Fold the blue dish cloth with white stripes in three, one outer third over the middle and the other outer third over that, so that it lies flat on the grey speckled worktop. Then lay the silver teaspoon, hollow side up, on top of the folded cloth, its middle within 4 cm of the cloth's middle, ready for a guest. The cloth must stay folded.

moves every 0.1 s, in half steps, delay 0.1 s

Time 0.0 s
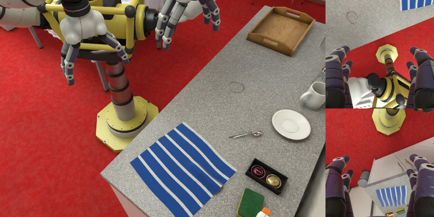C552 R430657428500600500586500551202t529383735i529616735m471616735r471384735e315590450 L522636453500600500414500449202t529617735i529383734m471383734r471617734e593586542

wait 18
R501500499t500501500i500499500m500499500r500501500 L500502497500498500500t500499500i500501500m500501500r500499500
R508502488497496497500t500512500i500488500m500488500r500512500 L499508484500490503500t500488500i500512500m500512500r500488500
R514504477497490494500 L496518469501478504500i500512500m500512500r500488500
R520506466498486491500t500510499i500489499m500489499r500511499 L495522456501472507500t500490500i500511500m500511500r500489500
R522506459495482488500t500506499i500490499m500490499r500510499 L494524449500468508500t500494500i500511500m500511500r500489500
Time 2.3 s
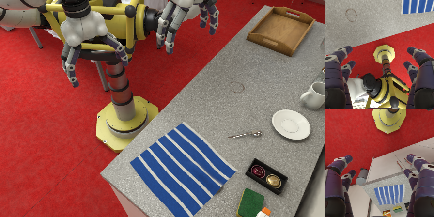C552 R432657424503600499583498555184t529395735i529605735m471605735r471395735e315592449 L522638449498600501420499440185t529605735i529395735m471395735r471605735e591585540

R529506452494478487500t500505500i500489500m500489500r500511500 L497526446500466508500t500495500i500511500m500511500r500489500e495492477
R534508448492478485500t500506500i500488500m500488500r500512500 L494530446500466508500t500494500i500511500m500511500r500489500e513510464
R538512438491478484500t500508500i500488500m500488500r500512500 L493532444498466507500t500493500i500511500m500511500r500489500e513510464
R539512435492476483500t500508500i500488500m500488500r500512500 L491528446497466508500t500492500i500511500m500511500r500489500e504502475
R536508438492476483500t500508500i500488500m500488500r500512500 L490522450497466508500t500492500i500511500m500511500r500489500e514512471
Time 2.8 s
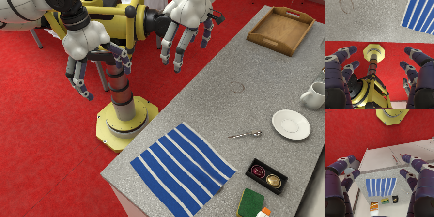C552 R442660408516599496567492574153t529407734i529585734m471585734r471415734e317602441 L519647433490599501447495416155t529594735i529413735m471413735r471587735e590582531

R538510438490478482500t500508500i500488500m500488500r500512500 L491522449497466508500t500492500i500511500m500511500r500489500e517516468
R541514438490478482500t500509500i500488500m500488500r500512500 L497526446498466510500t500491500i500512500m500512500r500488500
R540512443490478482500t500510500i500488500m500488500r500512500 L494524449498466510500t500491500i500512500m500512500r500488500
R538510444490478482500t500510500i500488500m500488500r500512500 L490524450497468508500t500491500i500512500m500512500r500488500e501502483
R540510443490478482500t500510500i500488500m500488500r500512500 L490528450497466508500t500491500i500512500m500512500r500488500e517518471
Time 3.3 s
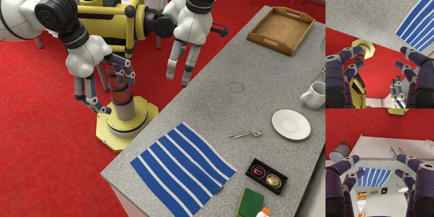C552 R452662394530595495549489587124t529420734i529569734m471569734r471431734e319611436 L517653420484599498474494404126t529581735i529429735m471429735r471571735e590582524

R538512438492478483500t500510500i500488500m500488500r500512500 L493530450497466508500t500490500i500512500m500512500r500488500e515518475
R536512438492478483500t500510500i500488500m500488500r500512500 L491528451498466510500t500490500i500512500m500512500r500488500e502504485
R536512441491478481500t500512501i500488499m500488499r500512499 L491526451498466510500t500490500i500512500m500512500r500488500
R538510441488478481500t500512500i500488491m500488491r500512491 L494526452497466508500t500489499i500512494m500512494r500488494
R536512441490478482500t500512500i500488485m500488485r500512485 L495528450497466508500t500488500i500512487m500512487r500488487e512514481
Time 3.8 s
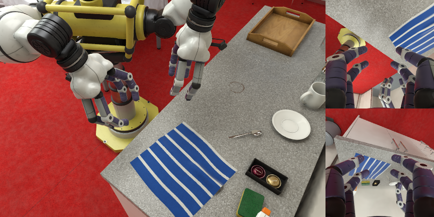C552 R464665376545589499523489597083t529439735i529548732m471548732r471452732e326626429 L514661405478597492510495401088t529564735i529450733m471450733r471550733e588581515

R536514438490478482500t500512499i500488479m500488479r500512479 L495528450495466510500t500488500i500513479m500513479r500487479e521522476
R539518435490480482500t500512493i500489485m500489485r500511485 L495532450495464510500t500488498i500512482m500512482r500488482e509510483
R540524440491480484500t500512486i500490492m500490492r500510492 L492534456497464508500t500488489i500511489m500511489r500489489e495496491
R537526440491480484500t500511481i500498497m500498497r500502497 L493538460497466508500t500489484i500508496m500508496r500492496e498500489
R537534440490480482500t500512483i500496499m500496499r500504499 L495542462497466508500t500489481e515518484
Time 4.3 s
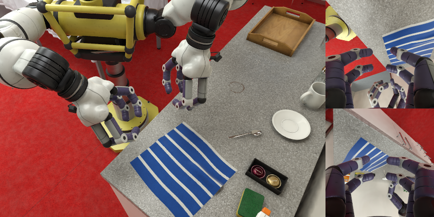C552 R474670360557582506499493600046t529459721i529531711m471531711r471469711e340638426 L512670392476596485543497410048t529543724i529469711m471469711r471531711e588582508

R532546446490480482500t500510490 L496546466498466510500t500489486e513518485
R522552459491484487500t500508496i500497500m500497500r500503500 L494548470498468510500t500491492e500504494
R513548472492494491500t500497502i500497499m500497499r500503499 L494548478495474507500t500493497e496496496
R509544483t500504497i500489496m500489496r500511496 L497550484496482504500t500502503i500506498m500506498r500494498
R503534492t500502498i500497499m500497499r500503499 L498544491497492503500t500499500i500501500m500501500r500499500
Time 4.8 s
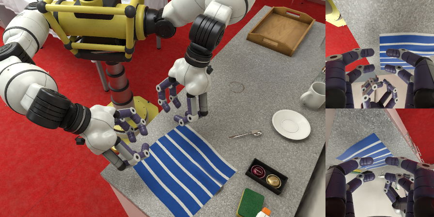C552 R479681351564576511484499599035t529468712i529528710m471528710r471472710e350648426 L510683384475594479564500423033t529530710i529471710m471471710r471529710e588582504

R499524499t500508497i500494498m500494498r500506498 L500536497t500495497i500507497m500507497r500493497
R497512500t500501501i500506502m500506502r500494502 L500520500t500496498i500497501m500497501r500503501
R499504501i500505502m500505502r500495502
Rt500498501 Lr500504502
hold
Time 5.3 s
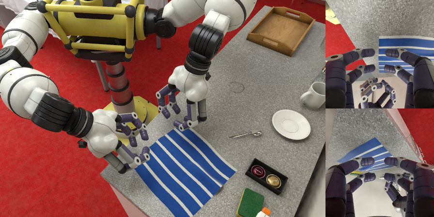C552 R479686350564577509486500599030t529472710i529527710m471527710r471473710e346652424 L510689384474594477566500425030t529528710i529472710m471472710r471528710e588583503

hold
hold
R500508500 L500508500
R500520497500498500500 L500524500
R500532494 L501540499500498500500
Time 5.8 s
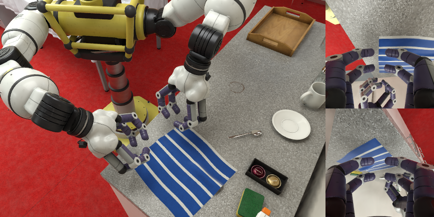C552 R479688350564577509485500599030t529472710i529528710m471528710r471472710e346653424 L510691384474594477566500425031t529528710i529472710m471472710r471528711e588583502

R500538494 L501548499
R500538497 L499544499
R499536499 L500538500
R501534499 L500532500
R501530499 L499526499
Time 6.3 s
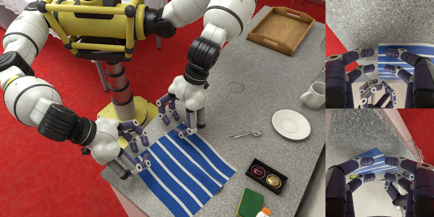C552 R479698349564577509485500599030t529472710i529528710m471528710r471472710e345658423 L510703383474594477566500425031t529528710i529472710m471472710r471528711e588585498

R503524500 L499516499
R504518502 L499510501i500500501
R504516502i500501501 L500508503
R503514500t500499501 L501506501t500501502i500499502
R499510499t500499502 Lt500501502
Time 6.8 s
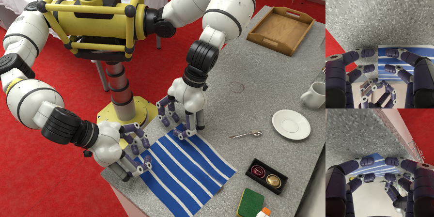C552 R480701349563577509485501599029t529472709i529527709m471528710r471472710e344660423 L510704383475594477566500425029t529528709i529473709m471472710r471528711e587584497

Lt500502502i500498502
Rt500499502i500502502
Ri500502503 Li500498502
Rt500498502i500503503 Lt500502502
Li500497502
Rt500498502
Rt500504501i500497501m500496500r500504500 Lt500496501i500504501m500505500r500495500
R499510499i500496501
Rt500504500m500496500r500505500 L500506500m500505500r500495500
Rt500503500i500496500m500496500r500504500 Lt500497500i500504500m500505500r500495500
